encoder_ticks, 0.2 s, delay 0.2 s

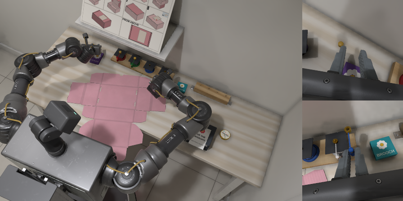R joints 92 31 -98 101 -64 -47 -25, 687 -209 860, 76 -5 -64, -6 -100 0, 10. L joints 73 31 -72 82 -57 -60 -51, 755 275 839, 77 22 -60, 28 -96 0, 28. Torso joints 606. Camera -146 -412 2138, 46 16 -87, 38 -93 3
3092,2398,930,3193,1324,1512,1765,10,2879,2398,1233,2980,1398,1366,1470,28,606

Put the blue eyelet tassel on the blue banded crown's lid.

3091,2284,934,3145,1250,1501,1861,0,2885,2395,1182,2875,1518,1405,1397,28,606
